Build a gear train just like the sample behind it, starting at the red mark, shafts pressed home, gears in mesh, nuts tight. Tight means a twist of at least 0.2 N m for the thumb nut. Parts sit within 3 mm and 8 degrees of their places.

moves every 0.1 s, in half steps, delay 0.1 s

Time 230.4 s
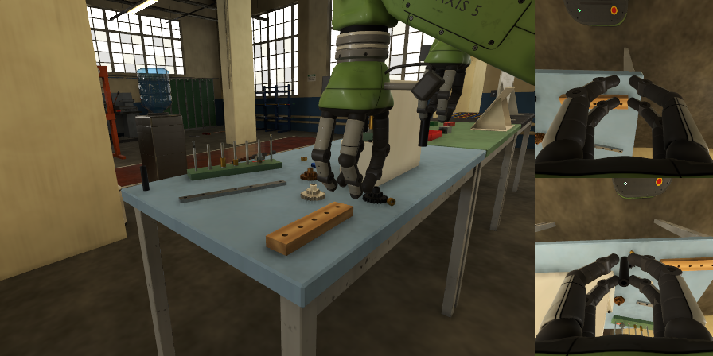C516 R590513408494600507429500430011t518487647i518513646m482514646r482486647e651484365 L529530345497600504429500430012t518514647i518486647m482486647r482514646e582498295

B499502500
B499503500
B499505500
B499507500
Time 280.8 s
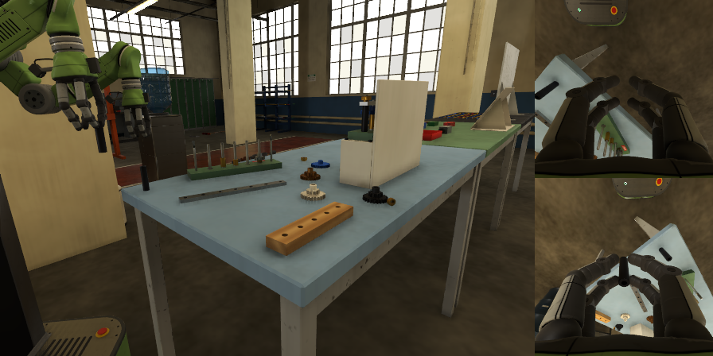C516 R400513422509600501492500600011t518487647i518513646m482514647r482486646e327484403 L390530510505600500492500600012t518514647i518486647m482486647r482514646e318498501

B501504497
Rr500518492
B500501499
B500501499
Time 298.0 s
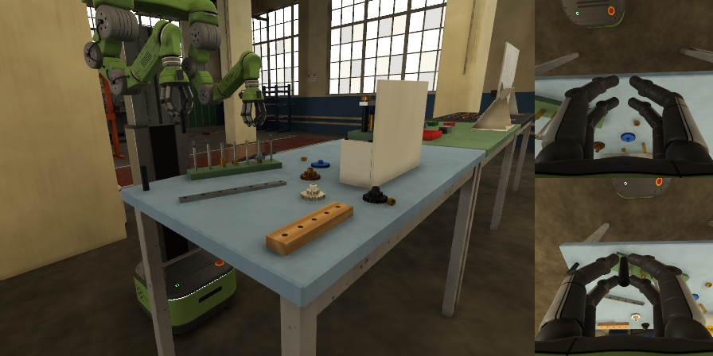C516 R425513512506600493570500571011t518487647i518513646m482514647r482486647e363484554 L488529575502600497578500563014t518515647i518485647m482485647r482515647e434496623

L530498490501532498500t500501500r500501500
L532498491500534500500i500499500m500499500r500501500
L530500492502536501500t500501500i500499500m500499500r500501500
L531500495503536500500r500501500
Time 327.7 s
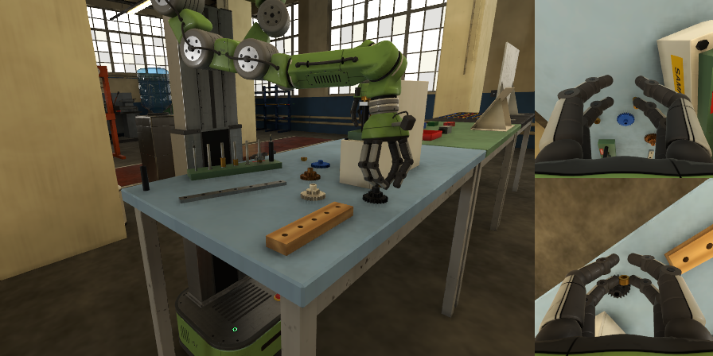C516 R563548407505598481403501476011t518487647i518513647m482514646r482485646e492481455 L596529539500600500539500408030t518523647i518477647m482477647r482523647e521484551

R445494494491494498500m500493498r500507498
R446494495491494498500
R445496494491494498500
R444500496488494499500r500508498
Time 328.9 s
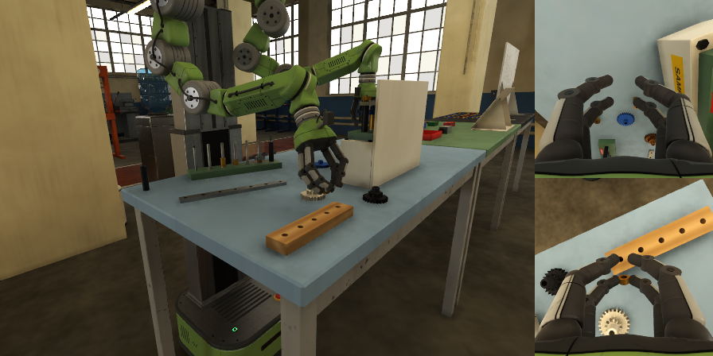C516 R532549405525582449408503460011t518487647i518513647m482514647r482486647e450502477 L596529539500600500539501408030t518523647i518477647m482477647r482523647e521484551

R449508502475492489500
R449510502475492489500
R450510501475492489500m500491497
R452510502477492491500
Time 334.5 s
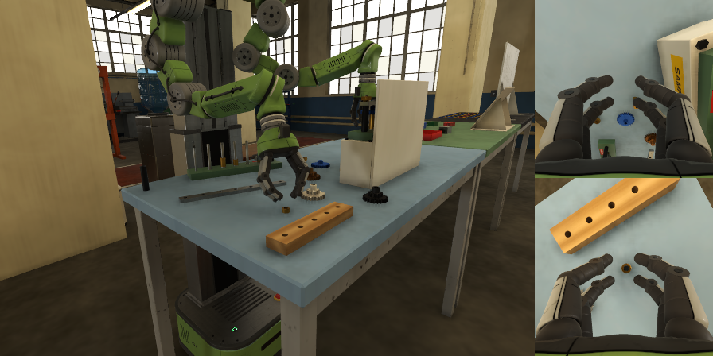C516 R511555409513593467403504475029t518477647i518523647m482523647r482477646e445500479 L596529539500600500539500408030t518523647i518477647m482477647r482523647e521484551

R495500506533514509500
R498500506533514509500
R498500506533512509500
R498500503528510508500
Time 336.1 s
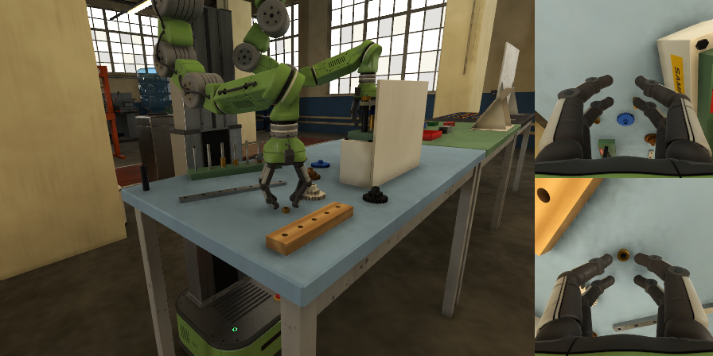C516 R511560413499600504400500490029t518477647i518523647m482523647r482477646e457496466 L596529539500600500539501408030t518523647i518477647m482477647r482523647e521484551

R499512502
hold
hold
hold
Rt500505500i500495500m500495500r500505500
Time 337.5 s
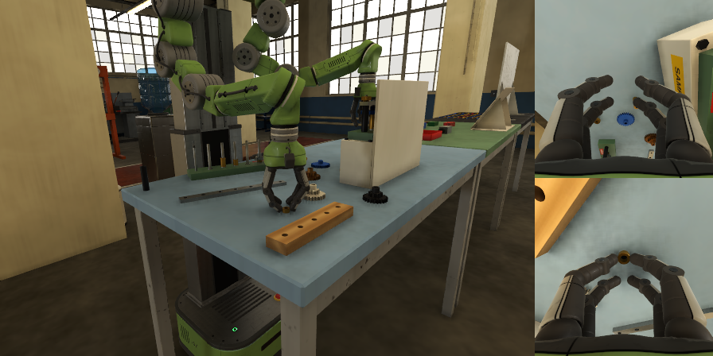C516 R511562413500600504400500490013t518486646i518515646m482506643r482493643e457497466 L596529539500600500539501408030t518523647i518477647m482477647r482523647e521484551

R496496502t500510496i500486494
R497490500t500509497i500487496m500495499r500505499
R498484499t500506499i500492498m500500501r500500501
R498482499t500505499i500494499m500501501r500499501
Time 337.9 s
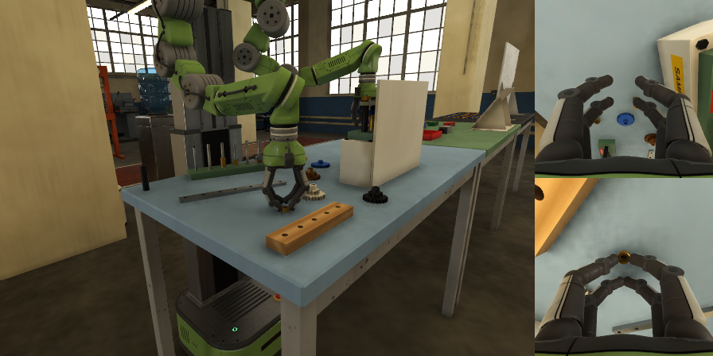C516 R511561413499600504400500490013t518486646i518515646m482506643r482493643e457497466 L596529539500600500539501408030t518523647i518477647m482477647r482523647e521484551

R498480499i500494498m500502500
R499482502t500503498i500495498m500502500r500498500
Rt500503499m500502501r500498501
Rm500502501
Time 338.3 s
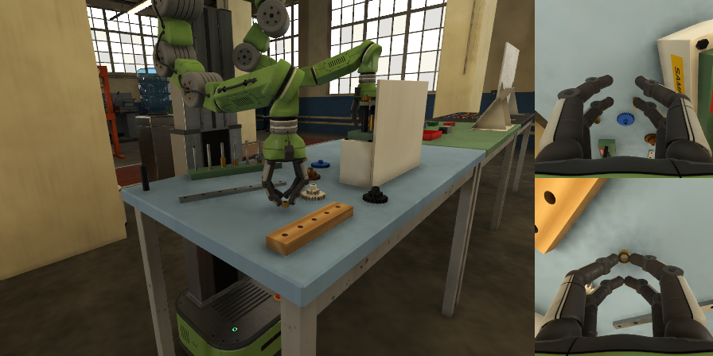C516 R511557413499600504400500490014t518486646i518515646m482508644r482491644e457496466 L596529539500600500539501408030t518523647i518477647m482477647r482523647e521484551

Ri500496499
hold
R496498505500502500500
R495496516500506500500
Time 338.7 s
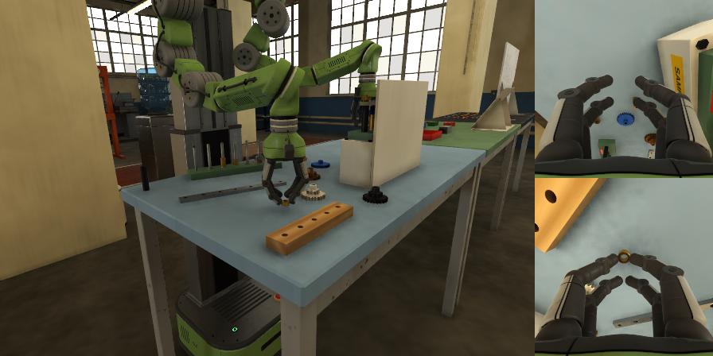C516 R510557413499600504400500491014t518486647i518516647m482509645r482490645e457496466 L596529539500600500539501408030t518523647i518477647m482477647r482523647e521484551

R494494528500510500500
R491494536500514500500
R488494543500518500500
R489492549500520500500
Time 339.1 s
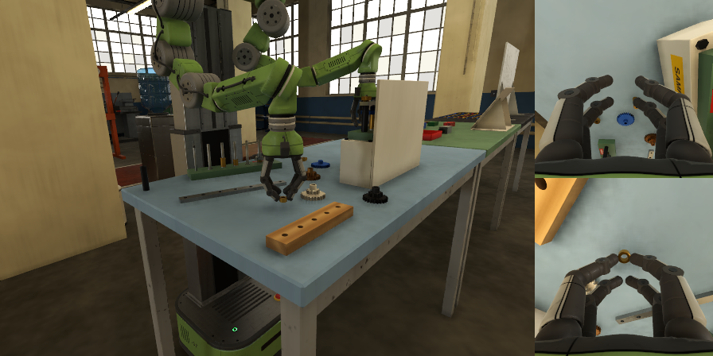C516 R509556419500600504400500499014t518486647i518516647m482510645r482490645e453497471 L596529539500600500539501408030t518523647i518477647m482477647r482523647e521484551

R489492556500524500500
R487490562500526500500
R486490567500528500500
R486490569502528501500
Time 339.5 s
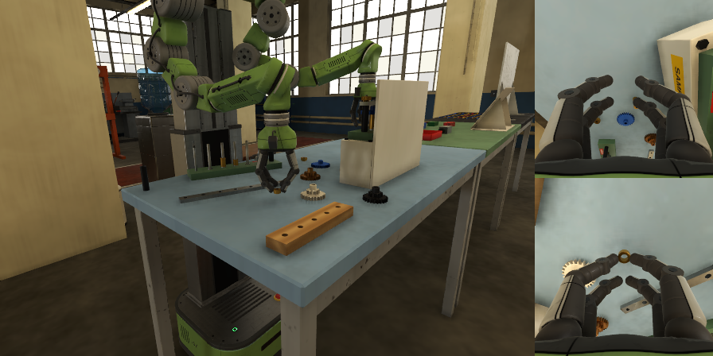C516 R507554433501600503402500520014t518486647i518516647m482510645r482490645e445498479 L596529539500600501539501408030t518523647i518477647m482477647r482523647e521484551

R485490571503530500500
R484490570503532500500
R482490571502534501500
R485492571502534501500
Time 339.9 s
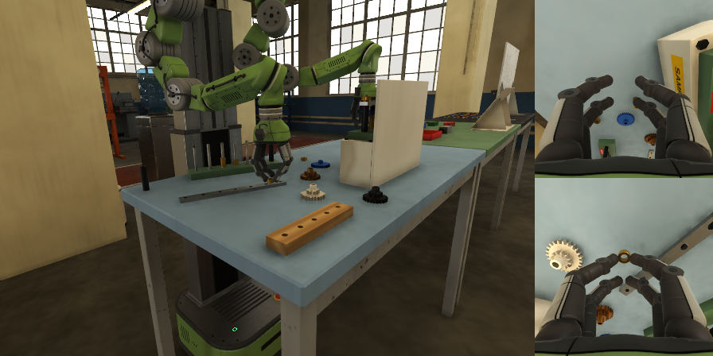C516 R504552448501600503410500543014t518486647i518516647m482510645r482490645e436498485 L596529539500600501539501408030t518523647i518477647m482477647r482523647e522484551

R485492571500536500500
R485492571501536498500
R485490571503536500500t500503499r500499500
R484490570503536500500
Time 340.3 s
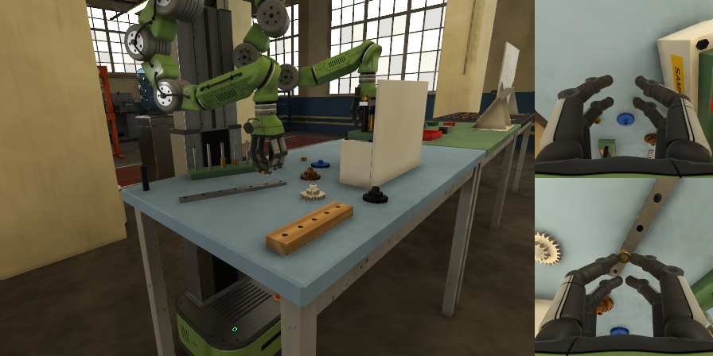C516 R501550464502600502424501565014t518486647i518516647m482510645r482490645e427499487 L596529539500600500539501408030t518523647i518477647m482477647r482523647e522484551

R484490570502536501500
R484492570502534501500
R487492565503532500500i500494498r500501500
R487494558503530500500t500505498i500493498m500498499r500502499
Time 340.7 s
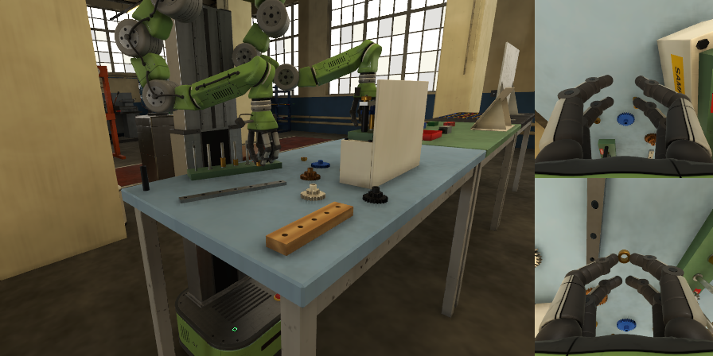C516 R498548476503600501441501581014t518486647i518516647m482510645r482489645e420499485 L595529539500600500539501408030t518523647i518477647m482477647r482523647e521484551

R488494551502526501500e489496482
R490494545502522501500
R495496531503516500500m500499500
R497498515r500501500
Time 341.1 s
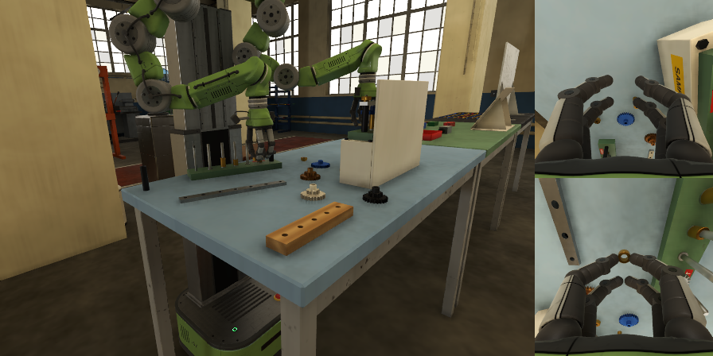C516 R496547487503600501457500590013t518486646i518515647m482508644r482491644e418499481 L595529539500600501539501408030t518523647i518477647m482477647r482523647e521484551

R498500503500502500500
Rt500504499i500494498m500501501r500500501
hold
R498494503
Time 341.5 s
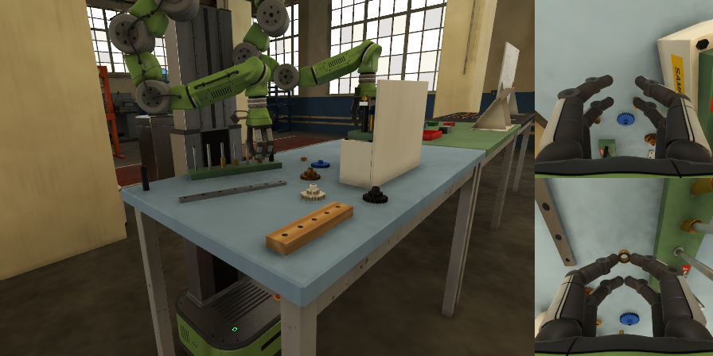C516 R496547488503600501459500591013t518486647i518515647m482508645r482491645e418499481 L596529539500600500539500408030t518523647i518477647m482477647r482523647e521484551

R495486511i500495498m500501500r500499500
R493476517t500503499i500496499m500502500r500498500
R492470521t500502499
R492466524i500497499m500502501r500497501
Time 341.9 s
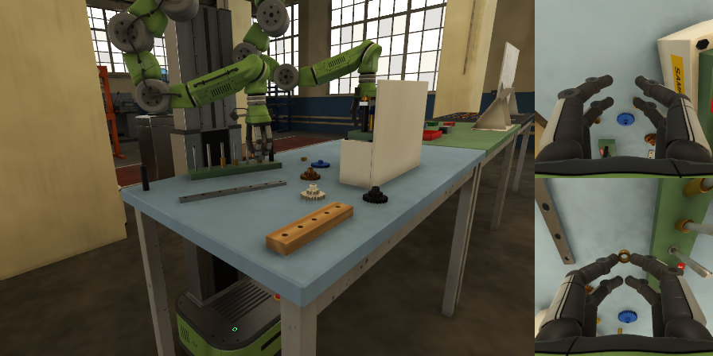C516 R495542491503600501458500591014t518486647i518516647m482510645r482490645e418498479 L595529539500600500539500408030t518523647i518477647m482477647r482523647e521484551

R490464527502500501500m500502501
R489460532t500503499i500495499m500500501r500500501
R488460533t500504498i500494498m500498499r500502499
R487466535t500504499
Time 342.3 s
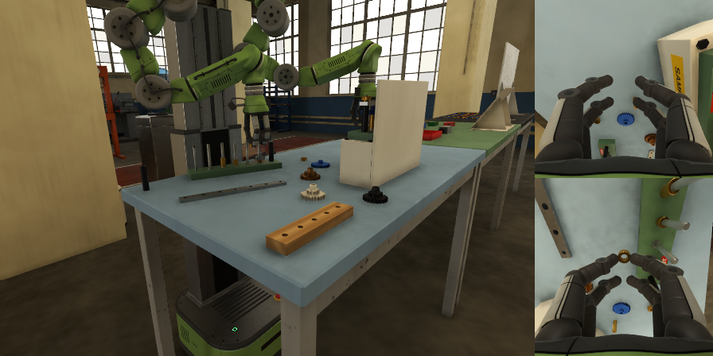C516 R493535496503600502458500591014t518486647i518516647m482511646r482488646e420495477 L595529539500600500539500408030t518523647i518477647m482477647r482523647e521484551

R485474541t500503499i500495498m500499499r500501499
R485486544
R486496542
R487502535
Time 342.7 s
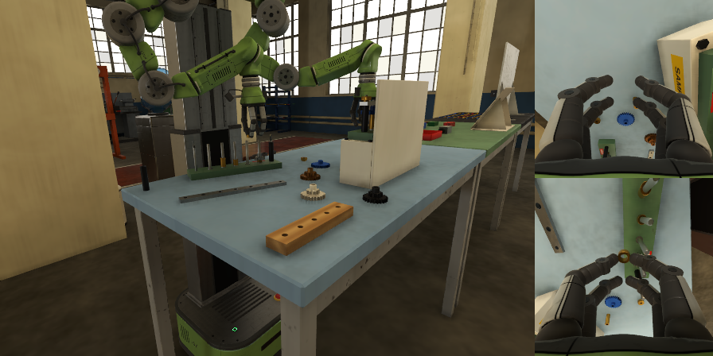C516 R490531506503600501458500591013t518486647i518515647m482510645r482490645e422494474 L595529539500600500539500408030t518523647i518477647m482477647r482523647e521484551

R489502529t500504499
R491504523m500499500
R493506517
R496504509
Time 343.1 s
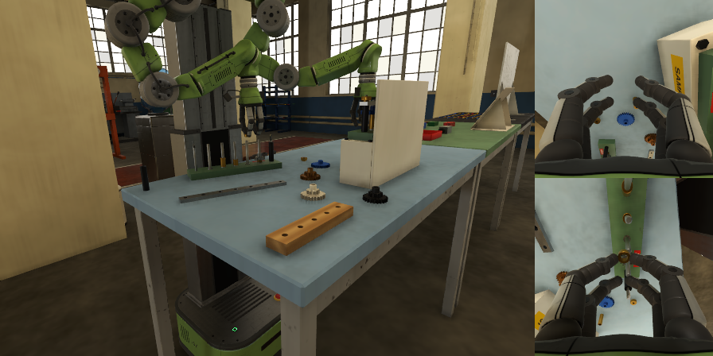C516 R488531511503600502458500591013t518486647i518515647m482509645r482490645e424495472 L596529539500600500539500408030t518523647i518477647m482477647r482523647e521484551

Rt500503499i500496499m500501501
Rm500502501r500499501
Rt500502499i500497499r500498501
Ri500497499m500502500
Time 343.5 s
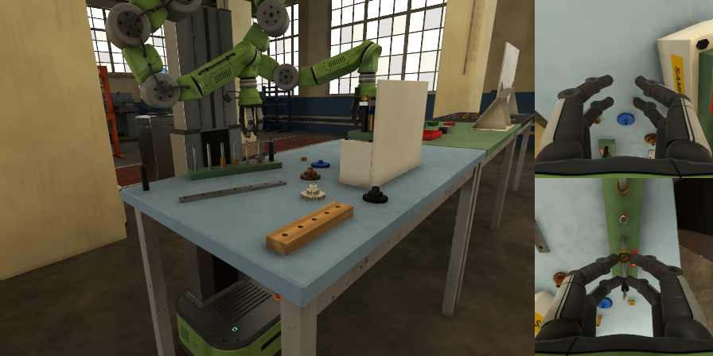C516 R488532511503600502458499591014t518486647i518516647m482510646r482489645e424495472 L595529539500600500539500408030t518523647i518477647m482477647r482523647e521484551

hold
Rt500502499i500498499r500499500
R497502500i500497499
R497506500t500503499i500495499m500499500r500501500
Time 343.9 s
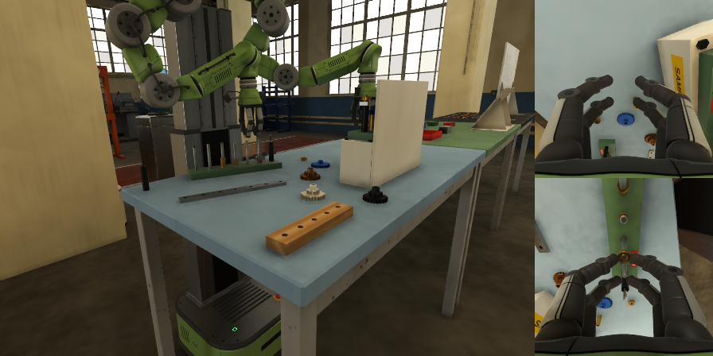C516 R488532511503600502458499591014t518486647i518516647m482512646r482488646e424496472 L595529539500600500539500408030t518523647i518477647m482477647r482523647e521484551

R499508502t500504499i500493498m500497499r500503499
R499508502
R499508502
R498506499
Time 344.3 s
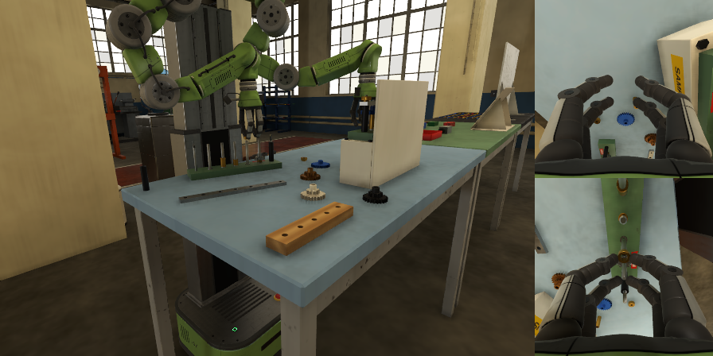C516 R488534512503600502458499591013t518486647i518515647m482509645r482490645e424497472 L595529539500600500539500408030t518523647i518477647m482477647r482523647e521484551

R498506499i500496498m500501500r500499500
R500506500t500503499i500496499m500502501
R499506502i500497499r500498501
R497508500t500502499i500497499m500502501r500498501
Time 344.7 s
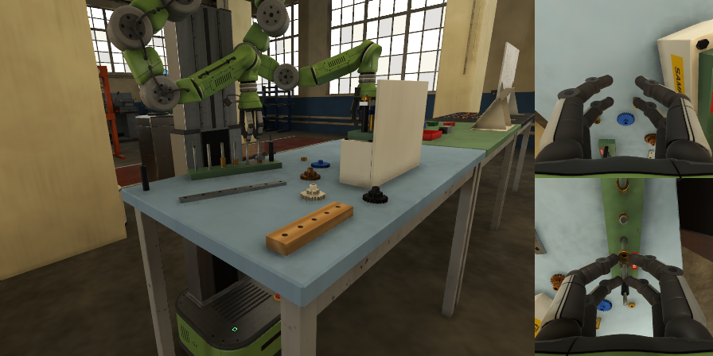C516 R488535511503600502458499591014t518486647i518516647m482510645r482490645e424498472 L595529539500600500539500408030t518523647i518477647m482477647r482523647e521484551

R497508500i500497499r500498501
R500508500
R500512500m500501500
R499518502
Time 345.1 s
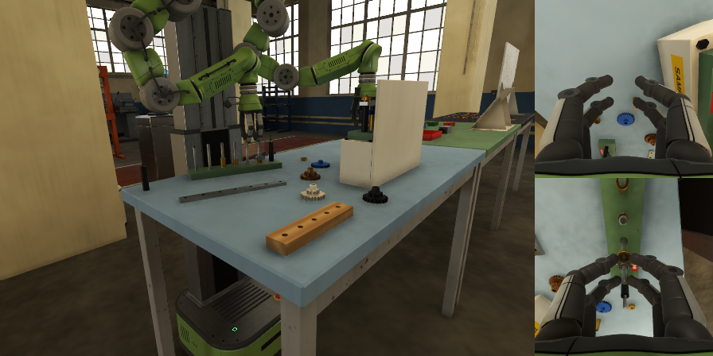C516 R488537511503600502458499591014t518486647i518516647m482511646r482488646e424499472 L595529539500600500539500408030t518523647i518477647m482477647r482523647e521484551

R499522502i500496499m500499500
R500522500t500503499r500501500
R497524500i500495498m500498499r500502499
R497524500t500503499
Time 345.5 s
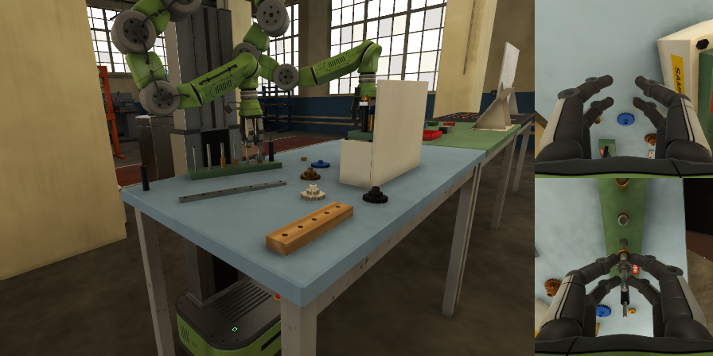C516 R488543512503600502459499591013t518486647i518515647m482511646r482489646e423501472 L596529539500600500539500408030t518523647i518477647m482477647r482523647e521484551

R497520500i500496499r500501500
R496514499i500497499m500501500r500499500
R496510499m500500501r500501500
Rr500500499
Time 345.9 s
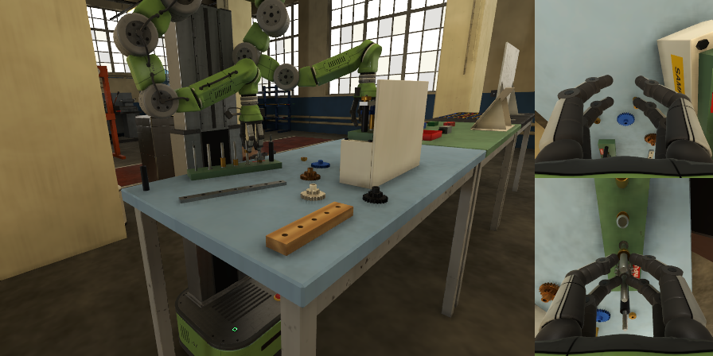C516 R488546512503600502458499591012t518486647i518515647m482511645r482489646e422503471 L596529539500600500539500408030t518523647i518477647m482477647r482523647e521484551

Ri500496499m500499500r500501500
hold
Ri500497499m500500499r500499501
Rt500502499m500501500
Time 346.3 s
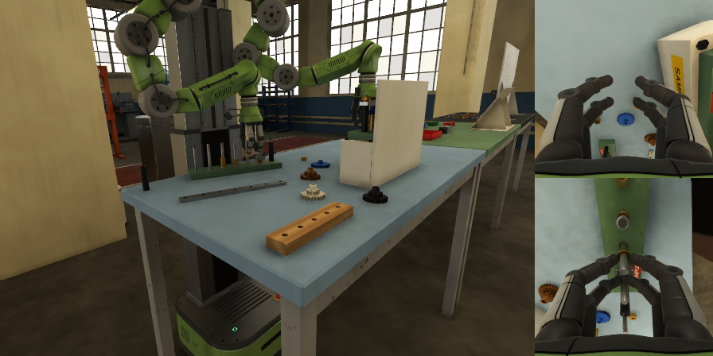C516 R488546512503600502458499591012t518486647i518515647m482510645r482490646e422503471 L596529539500600500539500408030t518523647i518477647m482477647r482523647e521484551

Ri500498499r500498500
Rt500501500i500499500r500499500
Rt500501500i500499500m500499500r500501500
Rt500499500i500501500m500501500r500500499
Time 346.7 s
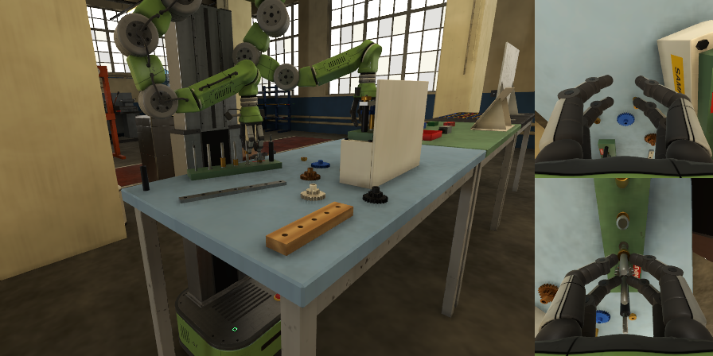C516 R488546512503600502458499591014t518486647i518515647m482511646r482488646e422503471 L596529539500600500539500408030t518523647i518477647m482477647r482523647e521484551

Rt500498500i500502500m500502500r500499500
Rt500497500i500502500m500503500r500497500
Rt500497500i500503500m500503500r500496501
Rt500493500i500507500m500509501r500490501
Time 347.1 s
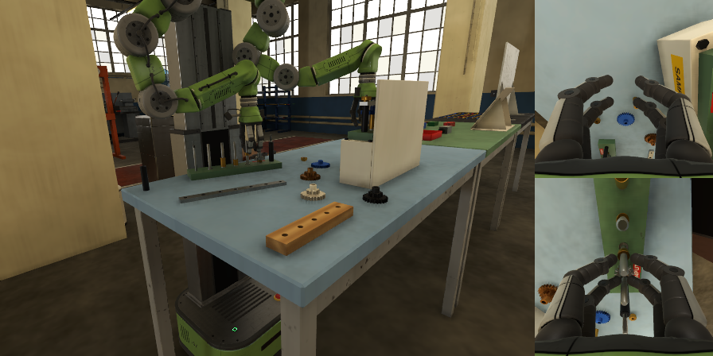C516 R487546512503600502458499591020t518482647i518518647m482513645r482486646e422503471 L595529539500600500539500408030t518523647i518477647m482477647r482523647e521484551

Ri500506500m500509501
Ri500504500m500508501
Rr500496500
hold
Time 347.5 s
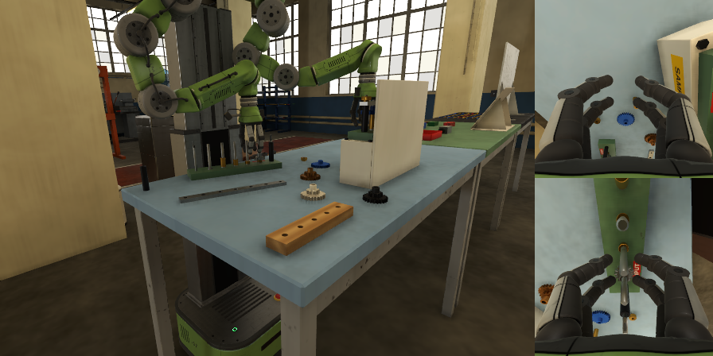C516 R487546512503600502458499591030t518477647i518523647m482522647r482478646e422503471 L595529539500600500539500408030t518523647i518477647m482477647r482523647e521484551

Rm500501500
R500492500
R500480500
R500468500
R497456500
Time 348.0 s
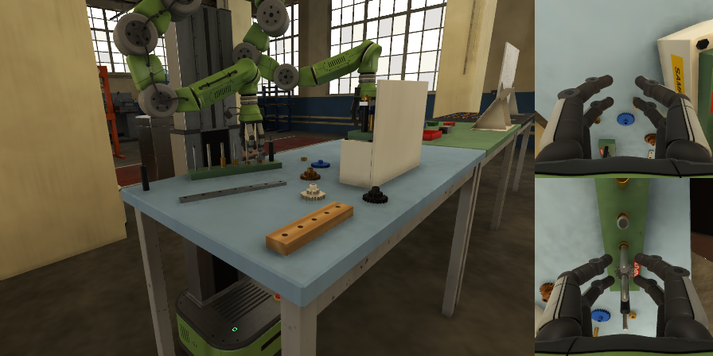C516 R488543512503600502458499591030t518477647i518523647m482522647r482477646e423501471 L595529539500600500539500408030t518523647i518477647m482477647r482523647e521484551

R498450499
R500450500
R499462502
R499482502
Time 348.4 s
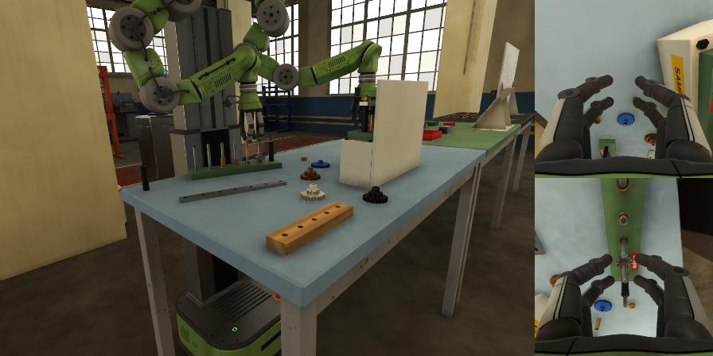C516 R488532511503600502459499591030t518477647i518523647m482523647r482477646e424496472 L595529539500600500539500408030t518523647i518477647m482477647r482523647e521484551

hold
hold
hold
hold
R506494485t500501500
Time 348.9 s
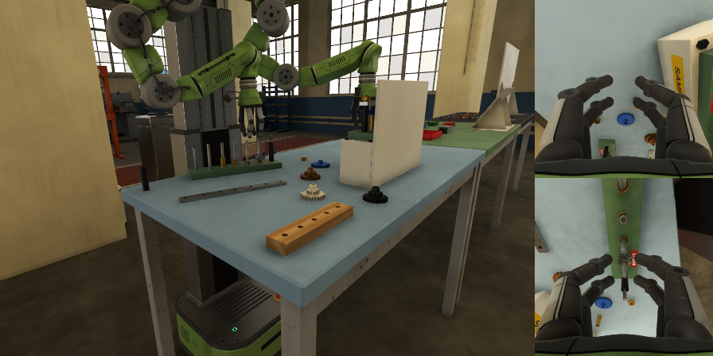C516 R488532512503600502458499591030t518477647i518523647m482523647r482477646e424496472 L596529539500600500539500408030t518523647i518477647m482477647r482523647e521484551

R515490466i500499500
R526490455
R539496450m500499500r500501500
R556510454
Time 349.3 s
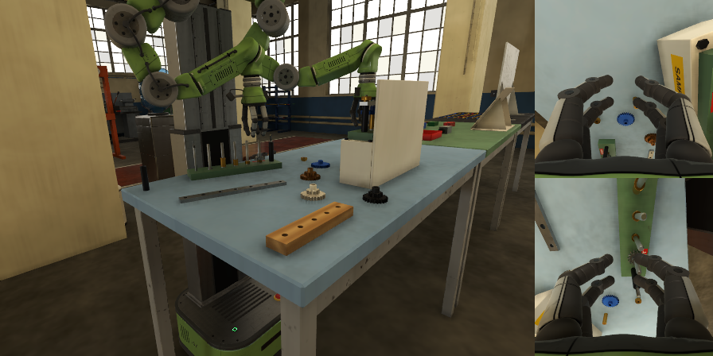C516 R494530503503600503458499591028t518478647i518522647m482523647r482477646e424494476 L595529539500600500539500408030t518523647i518477647m482477647r482523647e521484551

R568524461497500500500
R574528463
R579528464497500500500
R579528464e567506514
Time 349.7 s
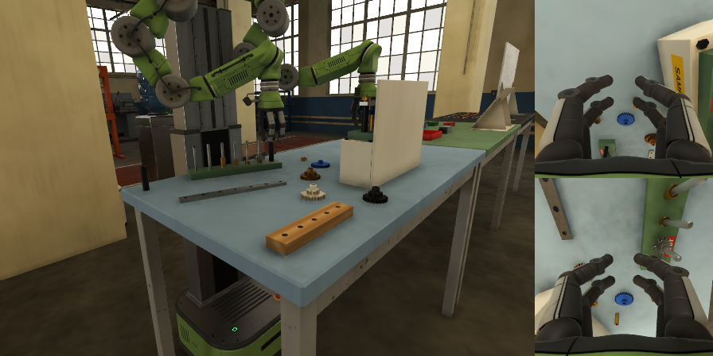C516 R512537493501600501459499591028t518478647i518522647m482522647r482478646e436497482 L596529539500600500539500408030t518523647i518477647m482477647r482523647e521484551

R578528465498500499500t500501500i500499500
R578528465498500499500m500499500r500501500
R575528466
R572528466498500499500t500501500
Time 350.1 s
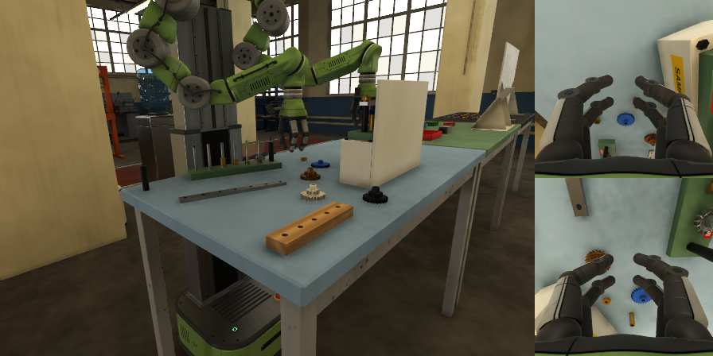C516 R526543486500600501458499591026t518479647i518521647m482521647r482479646e451498483 L596529539500600500539500408030t518523647i518477647m482477647r482523647e521484551

R565530468i500499500r500501500
R551532475
R531534481t500501500r500499500
R518530486m500499500r500501500
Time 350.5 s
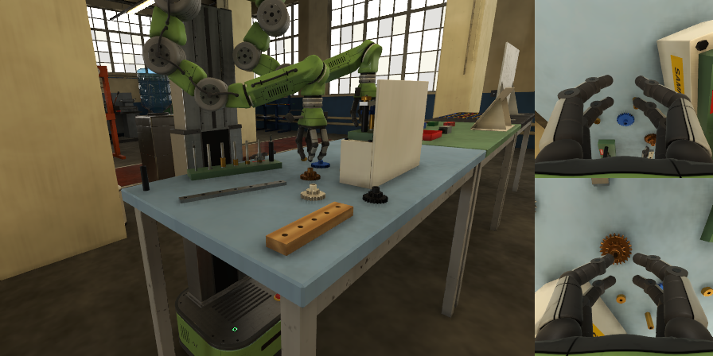C516 R538550480499600501459499591025t518480647i518520647m482521647r482479646e462499482 L596530539500600500539501408030t518523647i518477647m482477647r482523647e521484551

R509522492
R502512497498500499500
R498502499
hold
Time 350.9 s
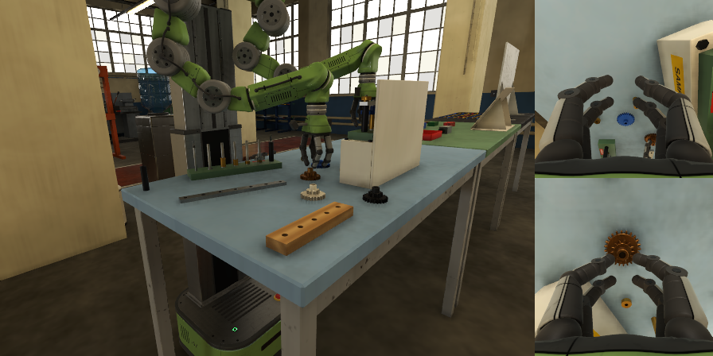C516 R539553479500600500458500591024t518480647i518520647m482520646r482480646e463500482 L596529539500600500539500408030t518523647i518477647m482477647r482523647e521484551

hold
R497500500
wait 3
R497504500
R498508499
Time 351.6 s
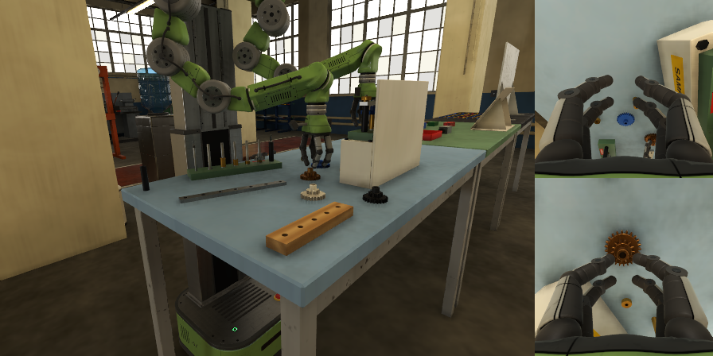C516 R539553479500600500458500591024t518480647i518520647m482520646r482480646e463501482 L596529539500600500539500408030t518523647i518477647m482477647r482523647e521484551

R498510499
R497510500
R497512500
R498510499
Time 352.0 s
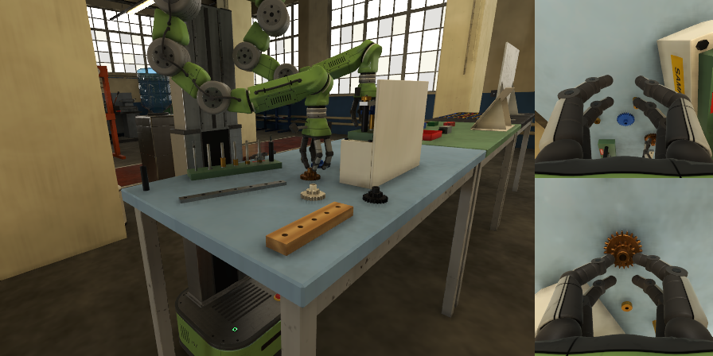C516 R539556479500600500458500591024t518480647i518520647m482520646r482480646e462501482 L596529539500600500539500408030t518523647i518477647m482477647r482523647e521484551

hold
R497500500
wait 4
R496498499t500503500i500497500m500498500r500502500
Rt500506500i500494500m500495500r500504500
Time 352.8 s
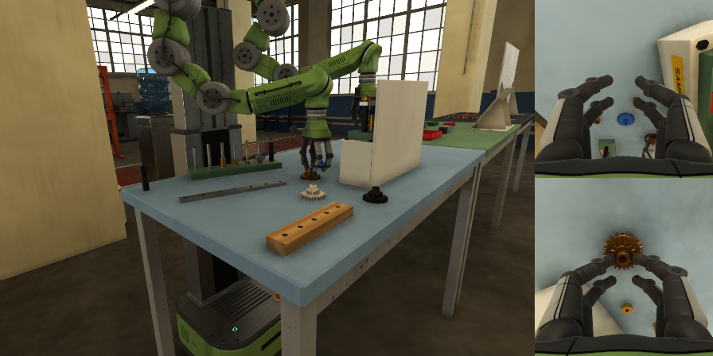C516 R539557479500600500458500591024t518480647i518520647m482520646r482480646e462502482 L596529539500600500539500408030t518523647i518477647m482477647r482523647e521484551

hold
Ri500499499m500496500r500504500
Rt500503498i500494498m500497499r500503499
Rt500508497i500487495m500492497r500508497
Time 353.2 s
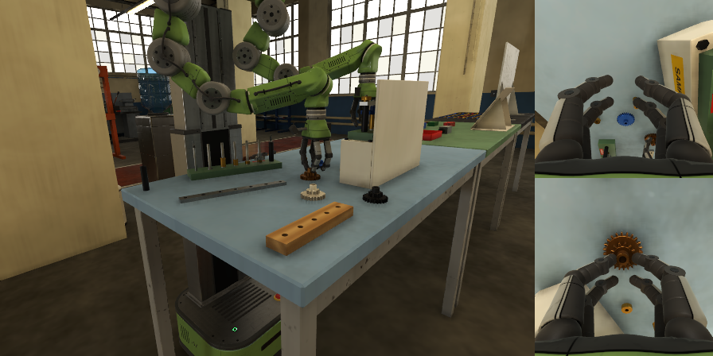C516 R539556479500600500458500591020t518484647i518520647m482515646r482485646e462502482 L596529539500600500539500408030t518523647i518477647m482477647r482523647e521484551

Rt500509496i500485495m500491496r500509496
Rt500509496i500484494m500491496r500509496
Rt500511496i500482493m500493497r500507497
Rt500510496i500484494m500494498r500506498
